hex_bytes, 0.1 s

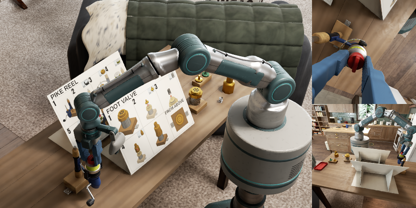R -175 1205 1072, 7 100 -2, 91 -8 -41, 35. Base. Camera 1410, 2 66 75, 100 -3 0

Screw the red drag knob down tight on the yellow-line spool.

7D27EF8007FF7C7AD7B51800800800
